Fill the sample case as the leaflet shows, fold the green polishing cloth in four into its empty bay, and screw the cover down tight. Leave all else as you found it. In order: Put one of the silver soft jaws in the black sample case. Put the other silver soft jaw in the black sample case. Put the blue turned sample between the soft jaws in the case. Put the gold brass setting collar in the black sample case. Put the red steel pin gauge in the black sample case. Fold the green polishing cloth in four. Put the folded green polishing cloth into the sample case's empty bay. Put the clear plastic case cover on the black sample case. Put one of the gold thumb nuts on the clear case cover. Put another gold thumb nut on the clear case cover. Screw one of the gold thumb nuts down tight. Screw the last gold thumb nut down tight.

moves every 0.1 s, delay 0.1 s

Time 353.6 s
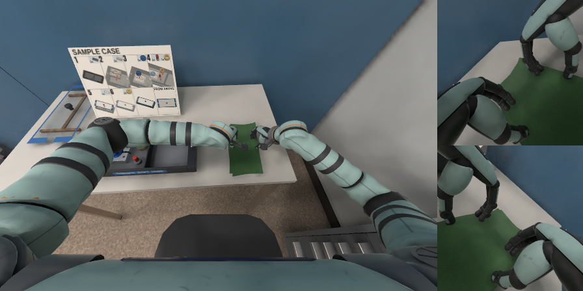C557 R541630343481598499476497597037t513515604i518564605m503564606e608597269 L518628340518598500480504402037t513485604i518436605m503436605e432573307 E500552

R500500499 L499501499
R501502499 L499503500
R501503499 L499504500
R500503499 L499504499
R500503499 L499504499
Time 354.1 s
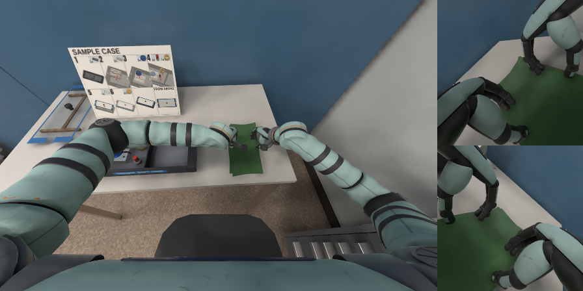C557 R542631343481598499476497597037t513515604i518564605m503564606e609598268 L518630341518598500480504402037t513485604i518436605m503436605e432574306 E500552

R501502499 L498503500
L498501499
R500499499
hold
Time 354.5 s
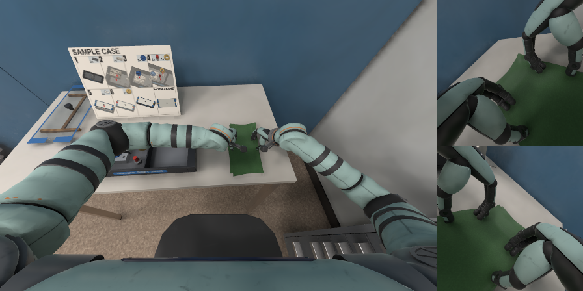C557 R542633343481598499476497597037t513515604i518564605m503564606e609598268 L517631341518598500480504402036t513485604i518436605m503436605e432575306 E500552

Lm501500500
Lt499501500
R499499499 L499500499
R500500499 L499501499
Rt499499500 Lt499501501
hold
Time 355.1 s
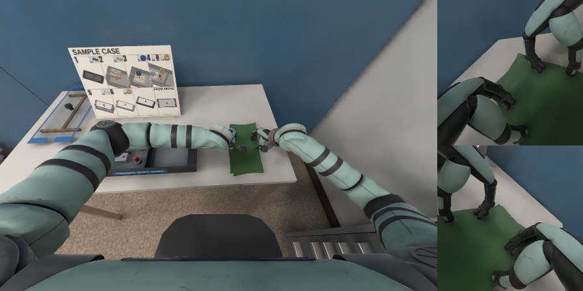C557 R542633343481598499476496597037t513515604i518564605m503564606e609598268 L517632341518598500481504402036t513485604i518436605m504436605e432575306 E500552

R499499500m500500499
Lm499500500
Rt499501500i500498500m500498500 Lt499500500i500502500m499502500
Rt500507499i500495499m500497500 Lt500494499i500503500
Rt501515497i500490498m500495499 Lt500488497i500507499m500503499
Rt501519495i500488497m500493498 Lt500485497i500508499m500504499
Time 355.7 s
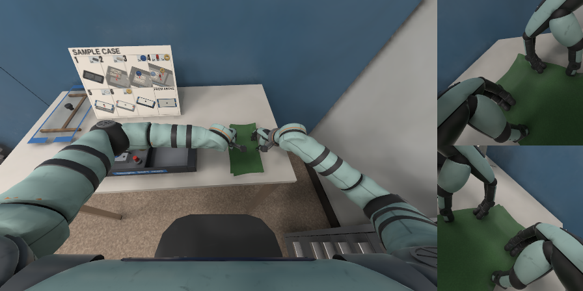C557 R542633343481598499476497597034t513516604i518562605m503563605e609598268 L517631341518598500481504402034t513484605i518438605m503437605e432575306 E500552

Rt501515496i500490498 L500501500t500487497i500508498m500505499
Rt500507499i500495500m500495500 Lt500491498i500506499m500505500
Rt500499502i500500501m500498501 Lt500498500i500502500
Rt499496502 Lt500501501m500501501
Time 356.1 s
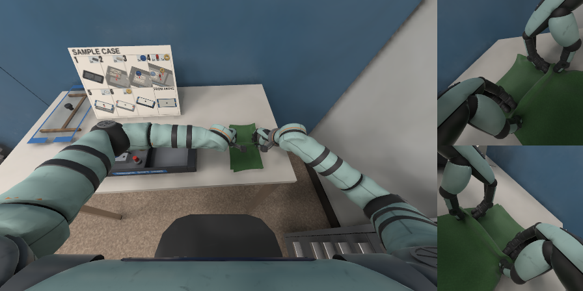C557 R542633343481598499476497597007t514533600i518550603m503556604e609598268 L517632341518598500481504402012t513469602i518447604m503442603e432575306 E500552

Rt499495502i500503501 Lt500504502i500498501
Rt499492502i500505501m500502500 Lt500508502i500496501m500499501
Rt499490502i500507501m500503501 Lt499510502i500495501m500498501
Lt499509502
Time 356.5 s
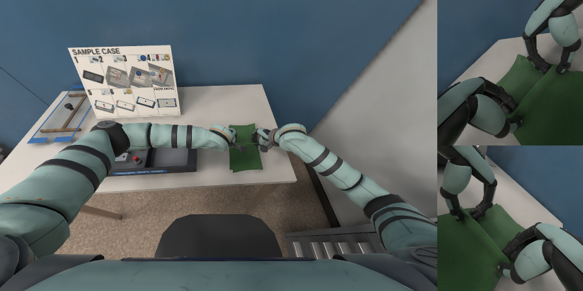C557 R542633343481598499476496597014t513528603i518553604m503556605e609598268 L517632341518598501480504402014t513471603i518445605m503443604e432575306 E500552

Lt499508501m500498501
Rt500499500i500499500m500499500 Lt499504501i500501500m500500501
Rt500501500 Lm500501501
Rt500502500i500501500 Lt500497500i500502500m500499501
Rt500507499i500498500m500498500 Lt500491498i500505499m500501500
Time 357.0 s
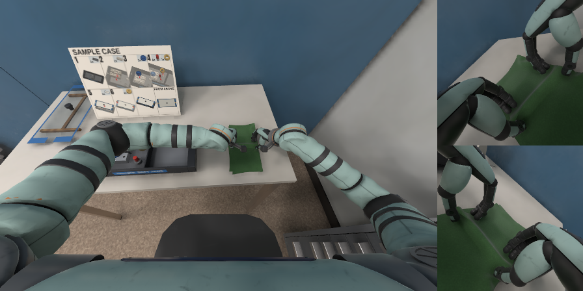C557 R542633343481598499476496597023t513521604i518557605m503557605e609598268 L517632341518598500481504402022t513477604i518443605m503443605e432575306 E500552

Rt501511498i500495499m500497499 Lt501487497i500507498m500502499
Rt501511497i500493499m500496499 Lt500491498i500505499
Rt500506498i500496499 Lt500498500i500501500m500501500
Rt500505499i500497499m500497499 Lt500497499i500502499m500502500
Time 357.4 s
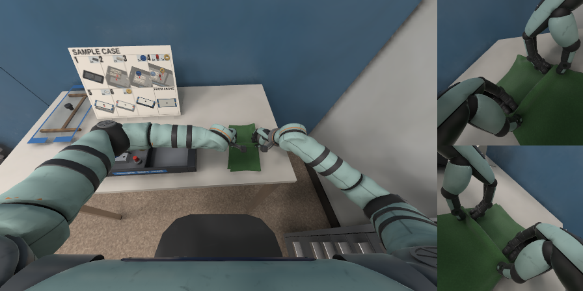C557 R542633343481598499476496597011t514531603i518553604m503554605e609598268 L517632341518598500480504402008t514467602i518449604m503444604e432575306 E500552

Rt500501500i500499500m500498500 Lt500498500i500502500m500502501
Rt500506498i500496499m500497499 Lt500493498i499505499m500504500
Rt501509497i500493498m500496499 Lt501489496i499508498m500504500
Rt501510496i499493497m500495498 Lt501489495i499509497m500505499
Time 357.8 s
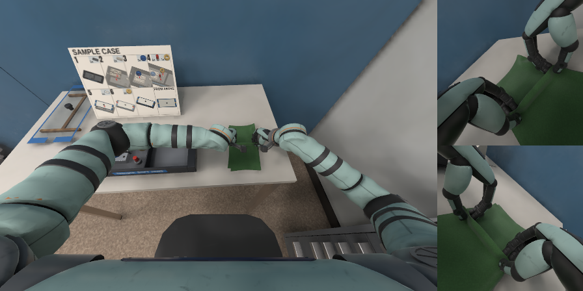C557 R542633343481598499476496597004t514535602i518550604m503552604e609598268 L517632341518598501480504402004t514465602i518450604m504447604e432575306 E500552

Rt501509497i499493498 Lt501489495i500509497
Rt501509496m500496499 Lm500504499
Lm500504499
Rt501510496i500491497m500496499 Lt501489495i500510496
Rm501496499 Lm500504499
Rt501511496
Ri500491497m500495499 Li499510497
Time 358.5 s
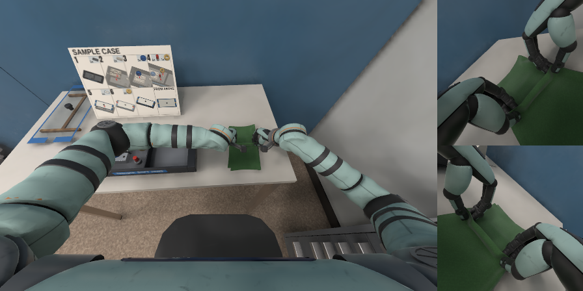C557 R542633343481598499476496597000t514537602i517549604m504549604e609598268 L517632341518598500480504402001t515464602i518451604m503450604e432575306 E500552

Rm500495498
Rt501512495i499490496 Lt500488495
Ri499489496m500495498 Lm500504499
Li499510496
hold
Rt501513494
Rm501495498 Lm501504499
R500498499 L498499498
R500493499 L498495498
R499488499 L499490499t501487495
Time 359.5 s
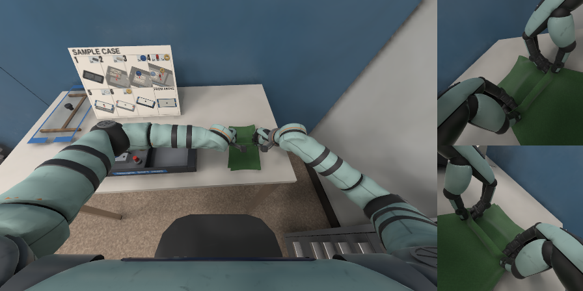C557 R542633343481598499476496597000t514537602i517549605m504548605e609598268 L517632341518598500480504402001t514464602i518451604m504450604e432575306 E500552

R499485500 L499485500i499511496
R500483499 L499482500
R499483499 L499482498m500504498e498488504
R499482499 L499481498t501487494m500505498e498487504
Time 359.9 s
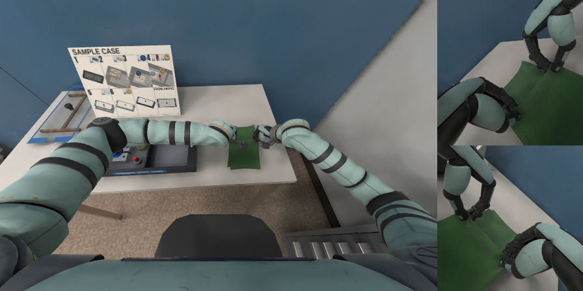C557 R543628343481598499476496597000t514537602i517549605m504548605e610596269 L517626341518598500480504402000t514463602i518450605m504451604e431572307 E500552

R499482499 L499481499i499512495e498489503
R499482499 L499482499e498490503
R500481499 L499482499
R500482499 L499482499
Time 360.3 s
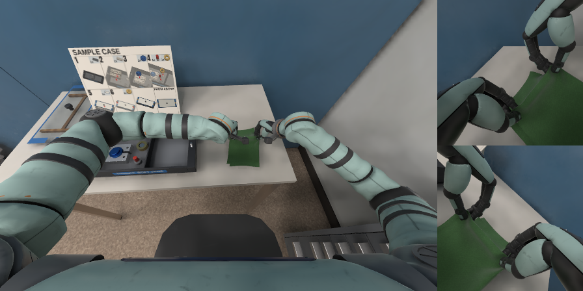C557 R542620343481598499476496597000t514537602i517549605m504548605e611593272 L517619341518598500480504402000t514463602i518451605m504451604e430567308 E500552

R499482499 L499482499
R499482499 L499482498
R499482499 L499482498
R499481498 L499482500
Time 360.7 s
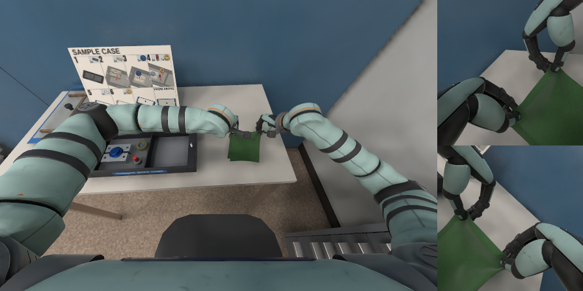C557 R542613343481598499476496597000t514537602i517549605m504548605e612589275 L517611340518598500480504402000t514463602i518451605m504451604e430563309 E500552

R499481498 L499483501
R500481500 L499483501
R500482500 L499482500
R498483499 L499482498
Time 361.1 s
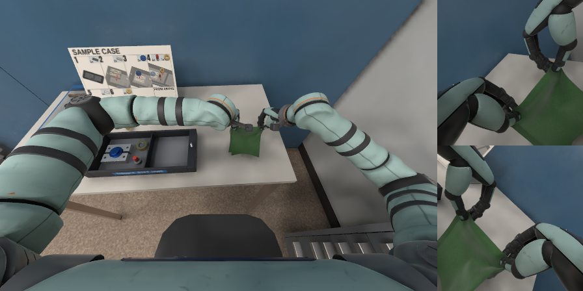C557 R543605343481598499476496597000t514537602i517549605m504548605e613585278 L517604341518598500481504402000t514463602i518451605m504451604e429559310 E500552

R498485499 L499484498
R498487499 L499487498
R499492498 L499492498
hold
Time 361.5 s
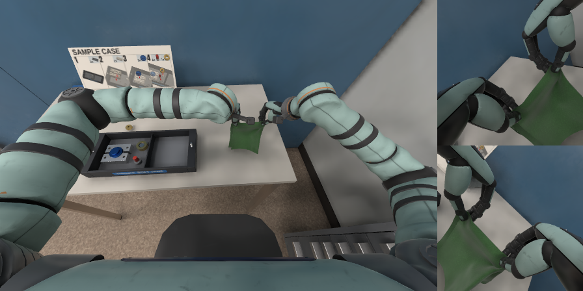C557 R542599343481598499476496597000t514537602i517549605m504548605e614581280 L517598341518598500480504402000t514463602i518451605m504451604e429555311 E500552

hold
hold
hold
hold
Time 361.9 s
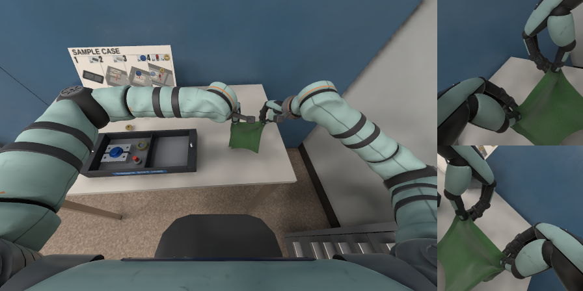C557 R542598343481598499476496597000t514537602i517549605m504548605e614580280 L517597341518598500480504402000t514463602i518451605m504451604e429554311 E500552

hold
hold
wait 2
R496493500502500500500 L496493499502500499500
R493488500504500500500 L492488500505500499500
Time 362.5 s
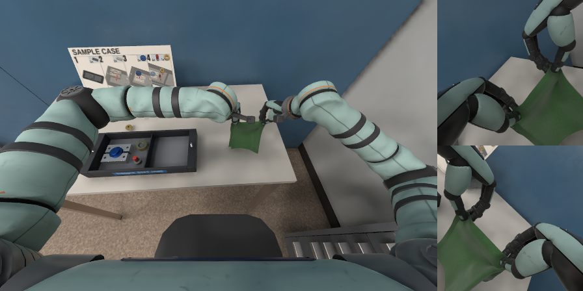C557 R542599343481598499476496597000t514537602i517549605m504548605e614580280 L517597341518598500480504402000t514463602i518451605m504451604e429554311 E500552

R490484499507500500500 L488483500507500500500
R487480499509500500500e492503507 L487479500508500500500e488488499
R484478499510500500500 L485477500510500500500
R482477500511500500500 L483476500511500500500
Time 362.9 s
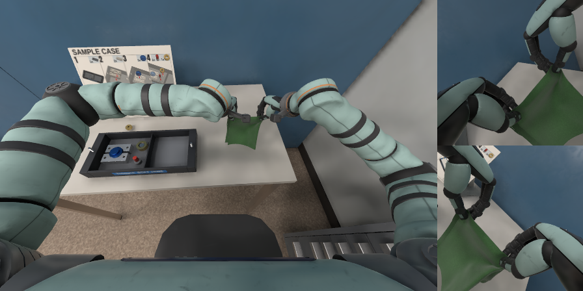C557 R538592344481598508476487596000t514537602i517549605m504548605e612580283 L513591341519598510481513403000t514463602i518451605m504451604e425551310 E500552

R480479501511500500500 L479479500511500500500
R477483501510500500500 L475484499510500500500
R474487501508500500500 L472489499508500500500
R471490500506499500500 L471492500507499500500
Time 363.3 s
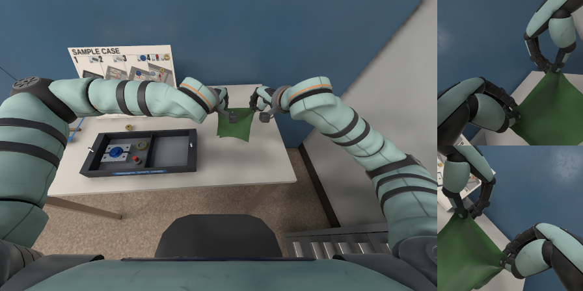C557 R530583345480595524477472593000t514537602i517549605m504548605e606581288 L504582342519595526480529406000t514463602i518451605m504451604e415548308 E500552

R470494500506499501500 L471496501506499500500
R470497500506499501500 L471498501505499501500
R470498500505499500500 L470497500505499501500e474497484
R470498499505499500500 L470496499505500500500e473495481
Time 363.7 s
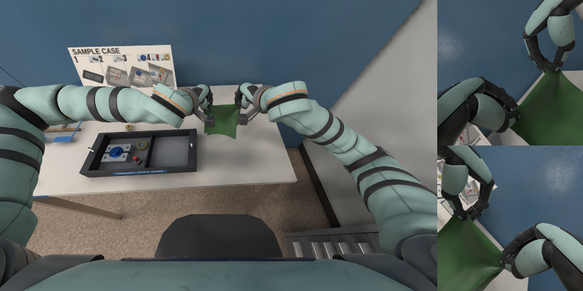C557 R517581346479592532476463590000t514537602i517549605m504548605e595583295 L491580343518592535481538409000t514463602i518450605m504451604e404548302 E500552

R471499499506499500500 L470498499505499500500
R471499501506500500500 L471498500505499500500
R471499501505500501500 L471499500505499501500
R470498501505499501500 L471499500505499501500
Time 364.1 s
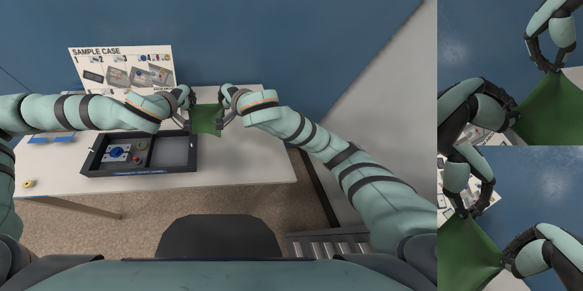C557 R503581347480590540475456586000t514537602i517549605m504548605e584585299 L478580343518589542482545413000t514463602i518450605m504451604e392547293 E500552

R471499501506499500500 L471498501505499500500
R471499501506499500500 L471498501505499500500
R471498500506499501500e478497506 L471499501506499500500e481493474
R471498499505499501500e479495506 L470499500506500500500
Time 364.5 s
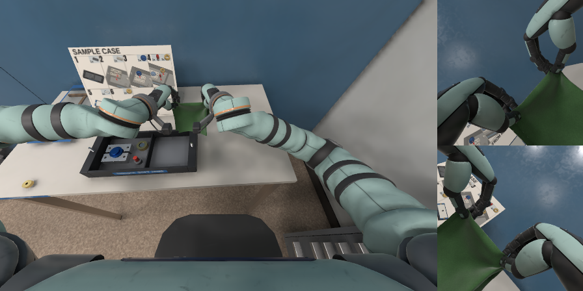C557 R490581348479586546474449582000t514537602i517549605m504548605e572586301 L465580344517585549483552416000t514463602i518450605m504451604e382546281 E500552

R472498499505499501500 L471499499505500501500
R472498499506499501500 L472499499505499501500
R473498500506499500500 L473499499505499500500
R475498500505499500500 L475499500505499500500
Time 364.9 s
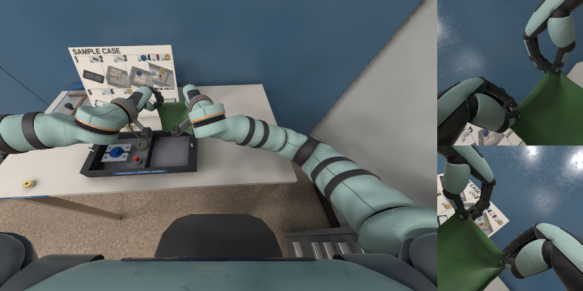C557 R476580349478582553474443577000t514537602i517549605m504548605e562585303 L451580345516581556483558421000t514463602i518450605m504451604e375542269 E500552

R480504500504499501500e485496502 L479505501504499500500
R485511499e490498500 L484510500503500500500
R490515499501500500500e493502498 L490513500
R494516499501500500500e496503497 L495514499
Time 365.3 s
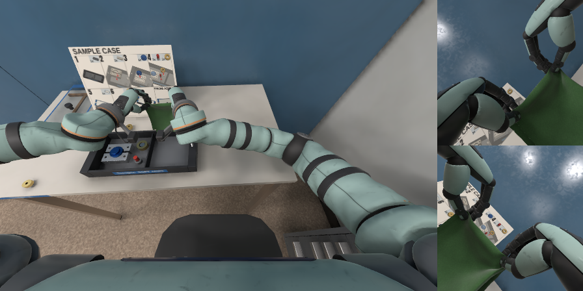C557 R467582349477579557473438574000t514537602i517549605m504548605e555583304 L442582345516577561484563424000t514463602i518450605m504451604e372541261 E500552

R497513499 L498513498
R498508499 L499510498
R499504499 L499505498
hold
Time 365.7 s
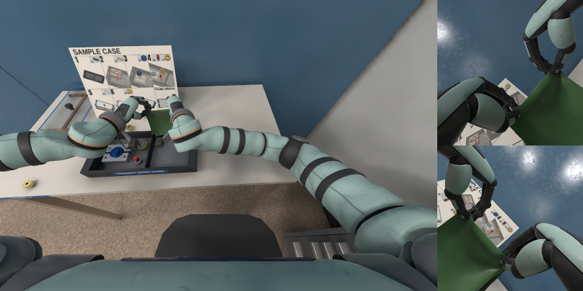C557 R464589349477578558473438573000t514537602i517549605m504548605e554585302 L439589345516577562484563424000t514463602i518450605m504451604e372545261 E500552

hold
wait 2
L502498499
R502498499 L503498500
R503498499
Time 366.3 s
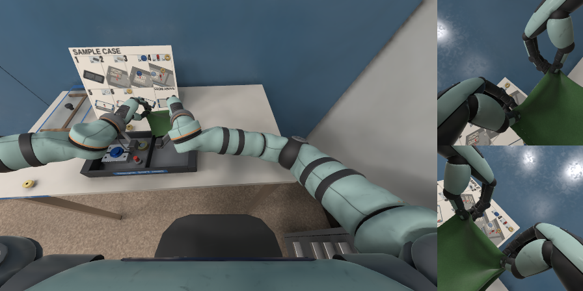C557 R464590349477578558473438573000t514537602i517549605m504548605e553585302 L439589345516577561484563424000t514463602i518450605m504451604e372545261 E500552

L502498499
hold
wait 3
R501499499
R502500503 L501500503
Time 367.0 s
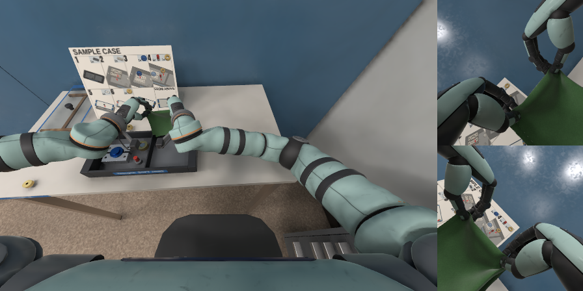C557 R464589349477578558473438573000t514537602i517549605m504548605e554585302 L440589345516577561484563424000t514463602i518450605m504451604e372545261 E500552

R503500507 L502501507
R503501510 L502502510500499501500
R503502511 L502503511
R503505509 L503505508
